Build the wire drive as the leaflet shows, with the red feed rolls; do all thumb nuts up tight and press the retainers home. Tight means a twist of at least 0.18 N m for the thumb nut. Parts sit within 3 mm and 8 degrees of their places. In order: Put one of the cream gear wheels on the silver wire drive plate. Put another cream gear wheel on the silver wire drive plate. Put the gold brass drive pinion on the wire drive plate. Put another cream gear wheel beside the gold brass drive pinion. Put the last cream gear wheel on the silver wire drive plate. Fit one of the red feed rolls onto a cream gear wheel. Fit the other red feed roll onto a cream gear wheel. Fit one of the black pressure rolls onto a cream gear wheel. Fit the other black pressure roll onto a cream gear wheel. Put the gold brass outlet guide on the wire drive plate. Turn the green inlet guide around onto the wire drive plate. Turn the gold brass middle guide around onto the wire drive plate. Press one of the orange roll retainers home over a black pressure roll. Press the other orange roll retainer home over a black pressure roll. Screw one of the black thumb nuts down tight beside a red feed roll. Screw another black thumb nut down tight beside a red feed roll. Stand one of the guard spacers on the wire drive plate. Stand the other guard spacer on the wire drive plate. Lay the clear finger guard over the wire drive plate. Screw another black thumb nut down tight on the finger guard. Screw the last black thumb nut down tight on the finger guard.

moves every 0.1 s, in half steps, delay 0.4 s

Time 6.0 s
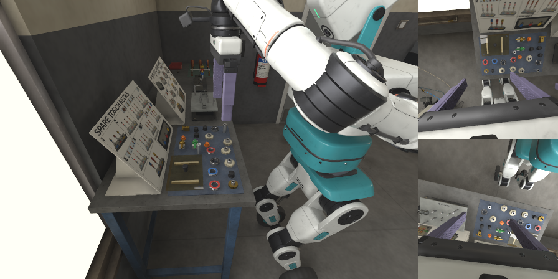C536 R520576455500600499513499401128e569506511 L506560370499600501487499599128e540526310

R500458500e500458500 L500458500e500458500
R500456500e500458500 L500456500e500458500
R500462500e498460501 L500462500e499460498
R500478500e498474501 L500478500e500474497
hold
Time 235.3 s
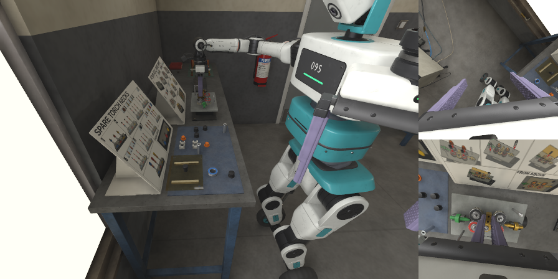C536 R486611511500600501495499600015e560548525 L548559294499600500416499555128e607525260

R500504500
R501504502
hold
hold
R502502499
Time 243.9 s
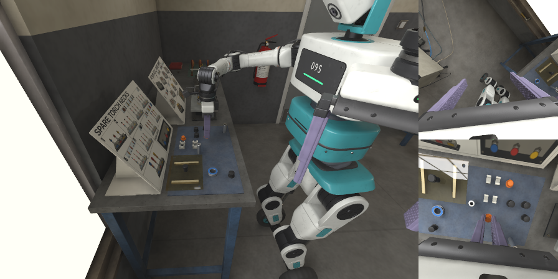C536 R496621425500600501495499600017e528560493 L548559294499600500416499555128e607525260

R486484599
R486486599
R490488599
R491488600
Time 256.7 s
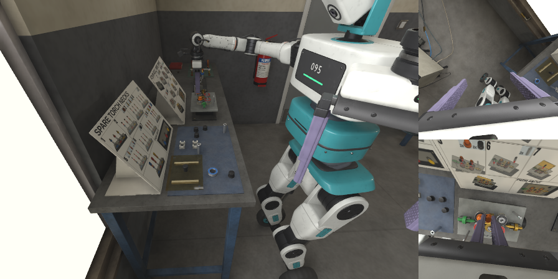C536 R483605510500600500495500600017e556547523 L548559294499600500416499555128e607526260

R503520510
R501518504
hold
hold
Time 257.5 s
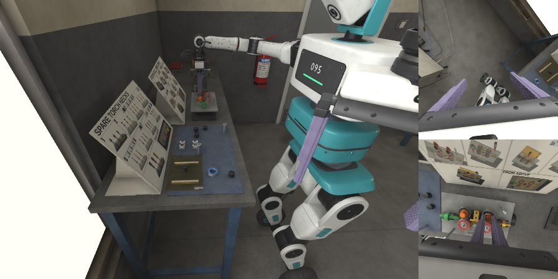C536 R485608520500600501495499600017e560547525 L548559294499600500416499555128e607526260

R502502499
R502504499
R500506500
R500506500
R500506500
R500506500
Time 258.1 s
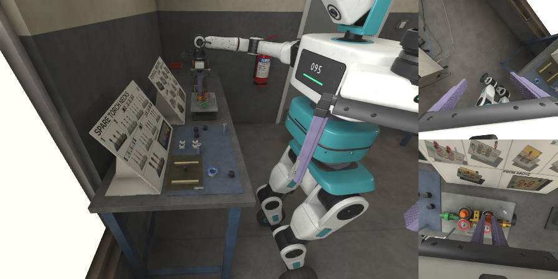C536 R486609520500600501495499600017e561547525 L548559294499600500416499555128e607526260

R502504499
hold
hold
R502504499
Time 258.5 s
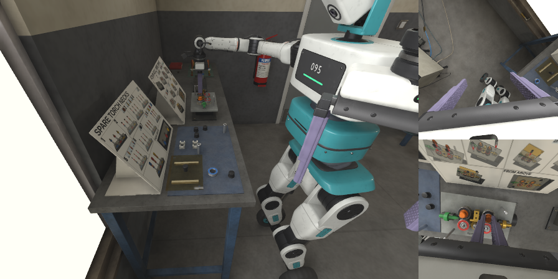C536 R486610520500600501495499600017e561548525 L548559294499600500416499555128e607526260

R502506499
R502508499
R502510499
R500510500
R500512500
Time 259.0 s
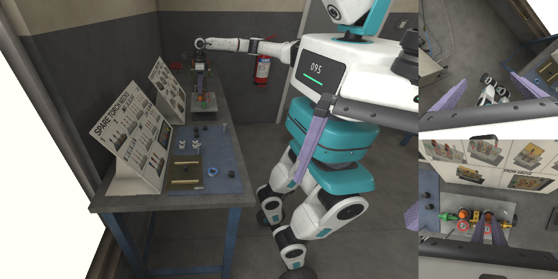C536 R486611520500600501495499600017e561548525 L548559294499600500416499555128e607526260

R502512499
R502514499
R502516499
hold
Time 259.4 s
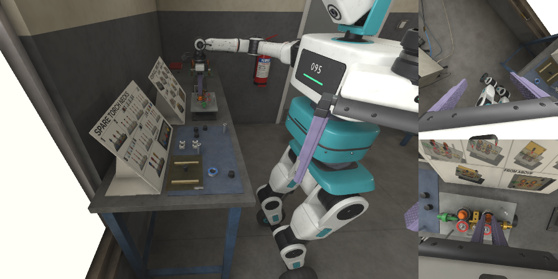C536 R486612520500600501495499600017e561548525 L548559294499600500416499555128e607526260

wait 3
R502514499
R502508499
R502504499
R500500500
R500498500
hold
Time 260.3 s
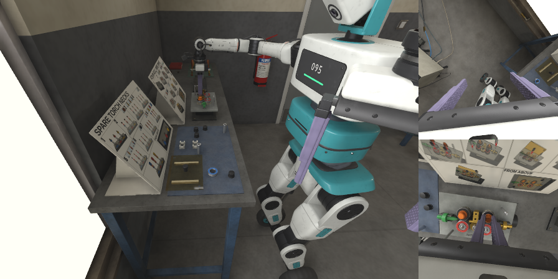C536 R486612520500600501495499600017e561548525 L548559293499600500416499555128e607526260

R502496499
hold
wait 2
R502494499500500500515
R502494499500500500510
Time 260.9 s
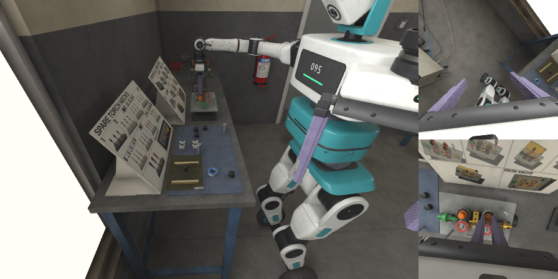C536 R486612520500600501495499600017e561548525 L548559294499600500416499555128e607526260

hold
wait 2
R498502501
hold
hold
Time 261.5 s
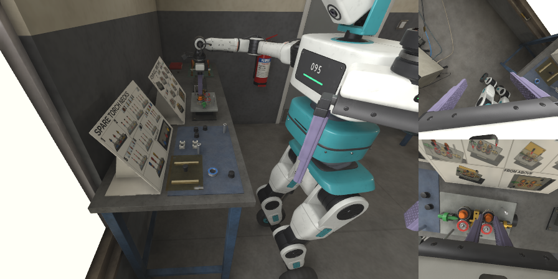C536 R486611520500600501495499600027e561548525 L548559294499600500416499555128e607525260

R499496498
R499488498
R499476496500498500500
R501468486500494500500
R502476462500488500500e497490500
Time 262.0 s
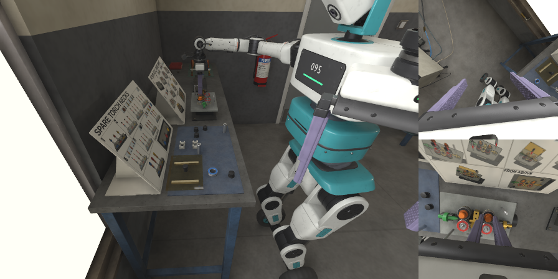C536 R486611520500600501495499600027e561548525 L548559294499600500416499555128e607526260

R503488438500480500500e496492498
R507496420500474500500
R511500409500470500500
R511502403499466498500
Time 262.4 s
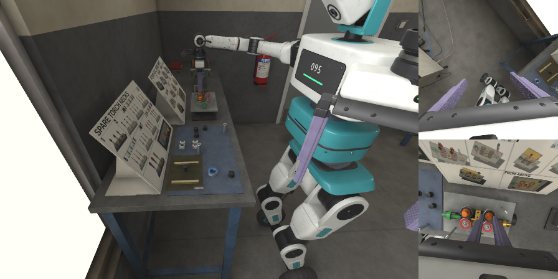C536 R486606519500600501493499600027e560547525 L548559294499600500416499555128e607526260

R510504404499466498500
R508506421499466498500
R509508441499466498504
R507510458499466498500
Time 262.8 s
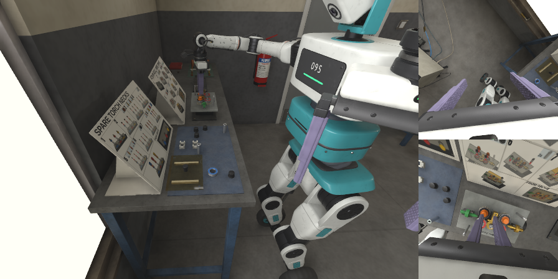C536 R487605502499600502475498597027e559546524 L548559294499600500416499555128e607525260

R505510465500466500500
R504510471498464501500
R504508471498464501500
R504508471500466500500
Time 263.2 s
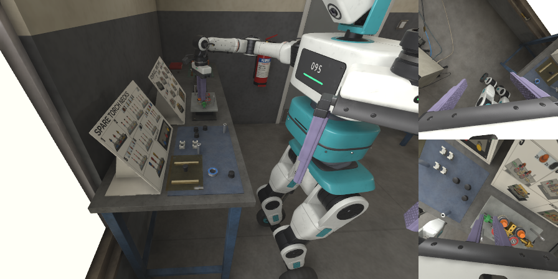C536 R489606485500600502451498587027e554548522 L548559294499600500416499555128e607525260

R504510471500466500500
R504512473499466498500
R504510473499466498503
R503510472500466500500
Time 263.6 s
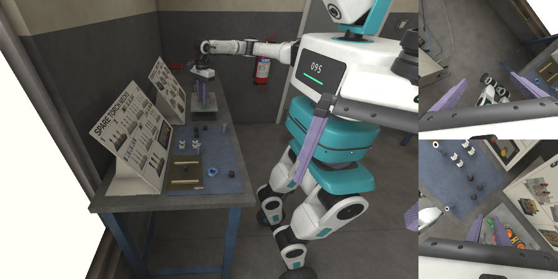C536 R491608478499600501429498571031e552549521 L548559294499600500416499555128e607525260

R504510471500466500500e489498493
R506510472500466500500
R504508473500464500500
R503508472500466500497
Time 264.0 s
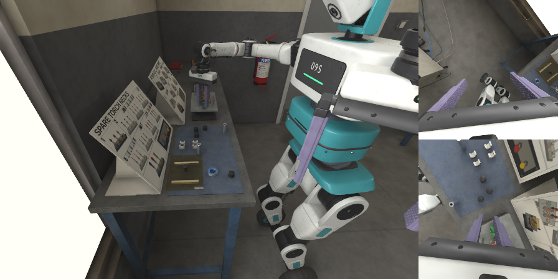C536 R492610472499600501413499550031e550550519 L548559294499600500416499555128e607525260

R503508472500468500500
R505510475500470500500
R506512479500474500508
R505526483500478500500
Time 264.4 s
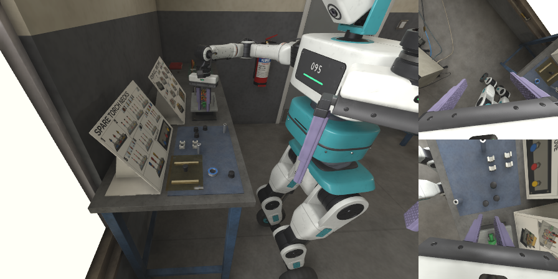C536 R493612466499600501403499525034e547551517 L548559294499600500416499555128e607525260

R503542485500484500500
R501554492500492500500
R500558497
R501552502
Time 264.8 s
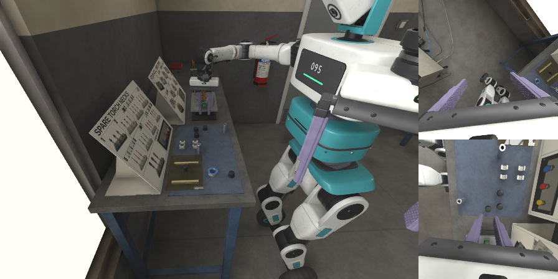C536 R494614461499600501400499503031e545552515 L548559294499600500416499555128e607525260

R501542502
R500532500498498501500
R498526501
R498520501500500500500
